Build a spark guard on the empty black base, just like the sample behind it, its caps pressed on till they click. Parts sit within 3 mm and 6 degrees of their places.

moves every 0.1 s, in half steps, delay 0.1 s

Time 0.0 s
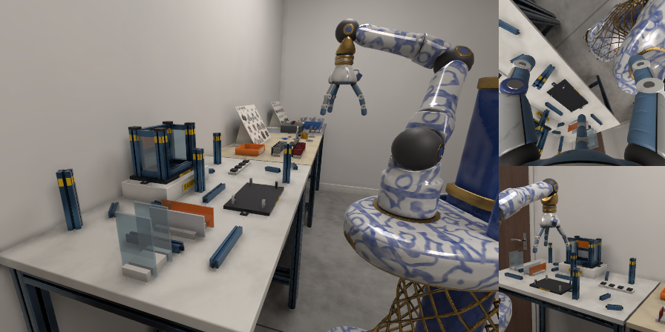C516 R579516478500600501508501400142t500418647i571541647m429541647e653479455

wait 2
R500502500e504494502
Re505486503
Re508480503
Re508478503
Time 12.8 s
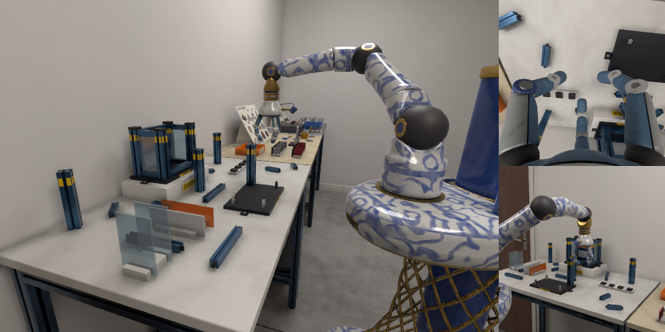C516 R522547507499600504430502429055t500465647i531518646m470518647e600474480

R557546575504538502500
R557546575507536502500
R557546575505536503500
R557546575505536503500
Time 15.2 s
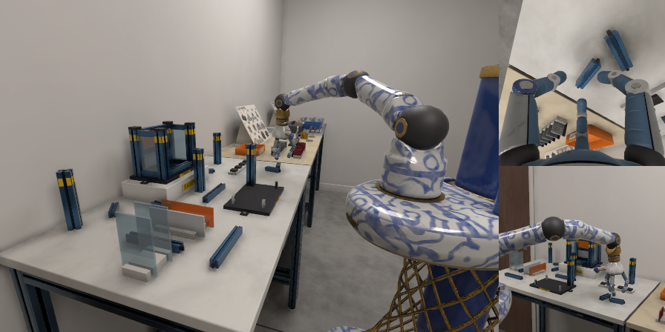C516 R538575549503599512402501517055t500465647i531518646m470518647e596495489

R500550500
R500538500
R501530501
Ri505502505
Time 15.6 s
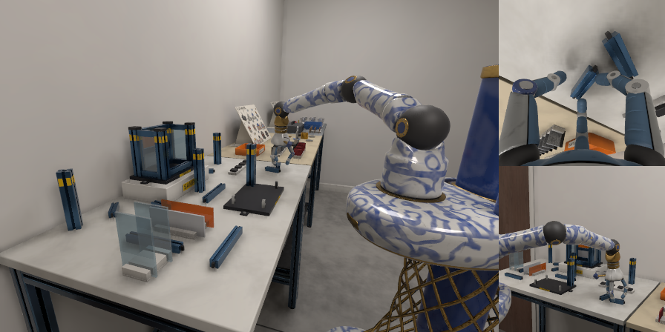C516 R537582548501599512402499518051t500465647i526516643m470518647e596499491

Ri507504507
Ri508505508
R507518505i509505508
R505496506i511506508
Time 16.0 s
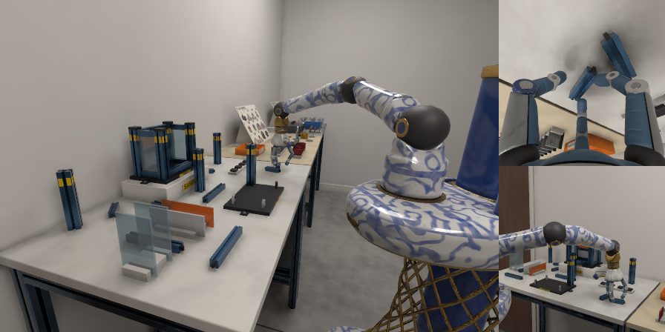C516 R537583548500599511402498518050t500465647i525515642m470518647e596499491

R505472506i512506508
R501454501
R500446500i501501500
R501468499i495497497
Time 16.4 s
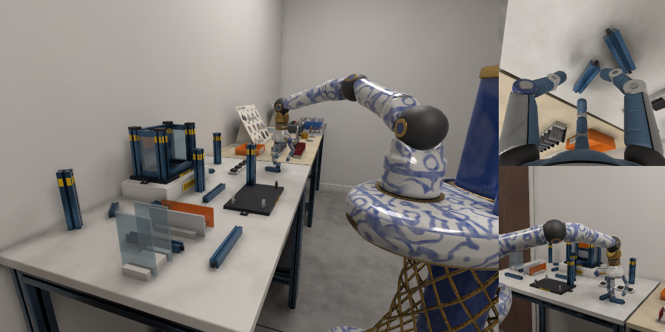C516 R537577549502599512402499518059t500465647i536521651m470518647e596496490

Ri494497496
Ri496498497
hold
hold
hold
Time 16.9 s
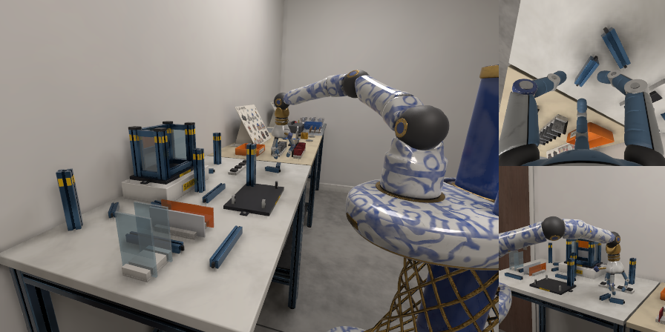C516 R538573549502599512402500518054t500465647i530518647m470518647e596494489

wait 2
R503498500499520501500
R504498499497542505500
R507500499498560507500
R510500499495572507500
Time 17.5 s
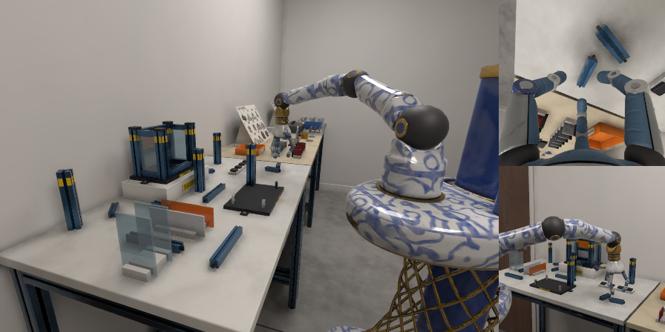C516 R538573549502599510408498539054t500465647i530518647m470518647e596494489

R509500498495574507500
R509500498497574505500
R509498498496576504500
R509498498496576504500
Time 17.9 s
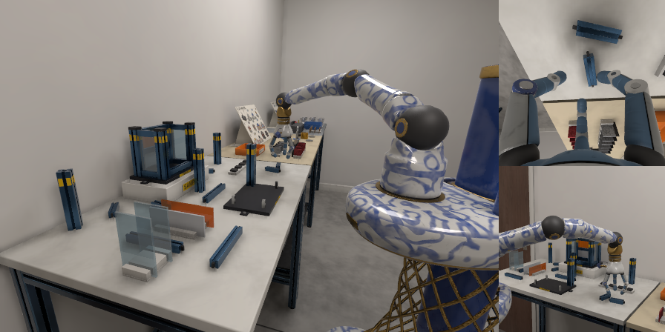C516 R540573548502600506444496583054t500465647i530518647m470518647e596493489

R509500498496576504500
R509500498496576504500
R509500498496576501500e504508504
R509500498494576500500e508514506
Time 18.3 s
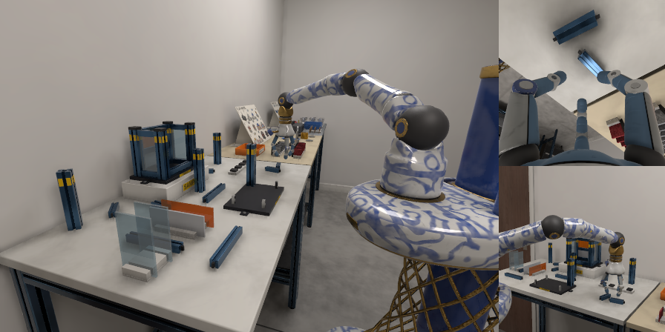C516 R542573548501600501500499600054t500465647i530518647m470518647e596493489

R510500499494576500500
R511500498494576500500
R509500498495576497500e504506499
R509500498495574497500e504510504
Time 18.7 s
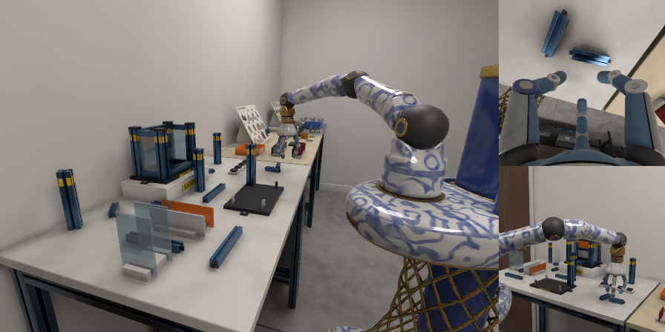C516 R544573547500600496555503583054t500465647i530518647m470518647e596494489

R509500498496574496500e503506503
R510498499495576494500e497500497
R509500498495574494500e497506503
R509500498495572494500e504510504
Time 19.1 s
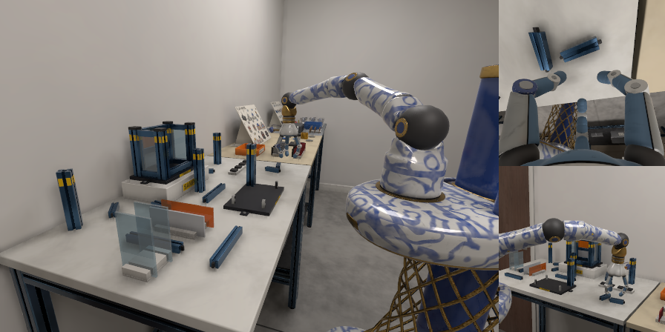C516 R546572547500600491592503540054t500465647i530518647m470518647e597496490

R509500498495560494500
R506500497496542496500
R501500499499522496500
hold
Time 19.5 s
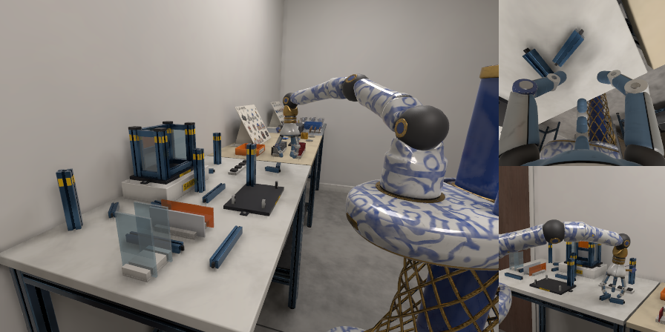C516 R548573546500599488600500501054t500465647i530518647m470518647e597497490

R500500500500500500500
hold
hold
B505501496
B515502489
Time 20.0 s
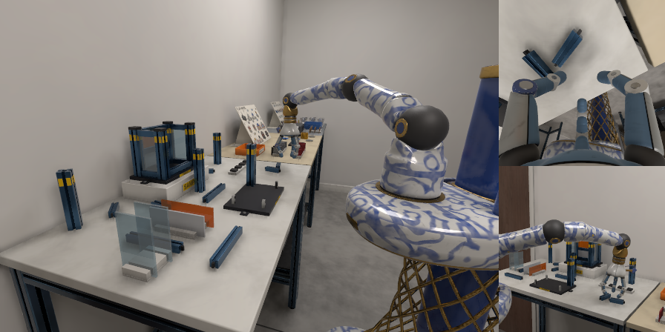C516 R548573546500599488600500500054t500465647i530518647m470518647e597497490

B524504483
B531505477
B537506472
B541506470
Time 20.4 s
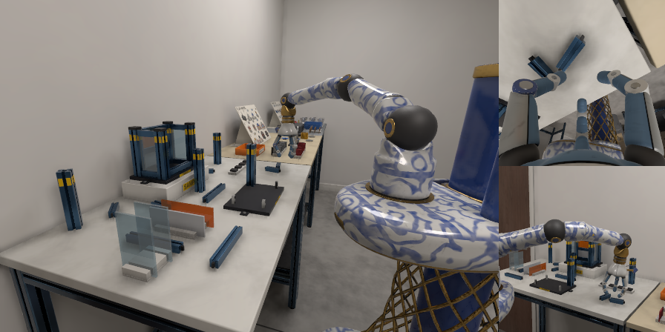C516 R545573547499599488600500495054t500465647i530518647m470518647e591497489

B541506470
B539506472
B533506476
B527504480
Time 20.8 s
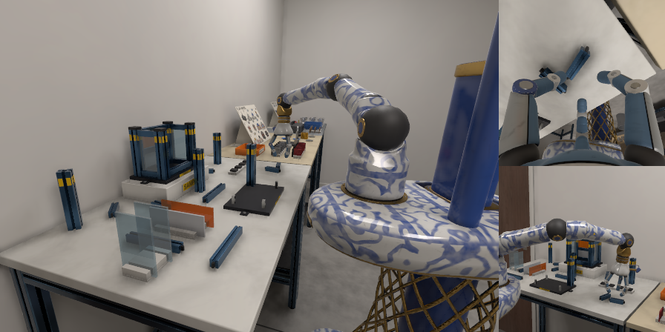C516 R540573550498599488599500486054t500465647i530518647m470518647e581497488

B517503487
B507501495
hold
hold
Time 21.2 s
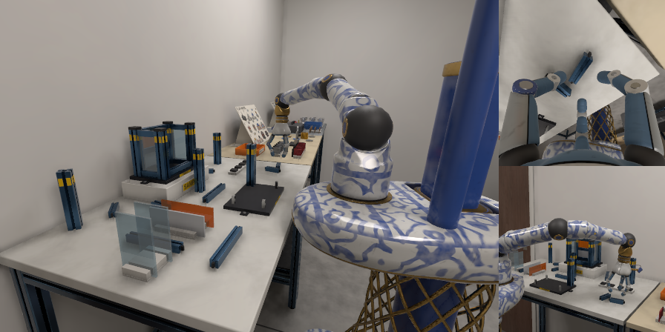C516 R538573552498599488598500482054t500465647i530518647m470518647e576497488

hold
hold
hold
hold
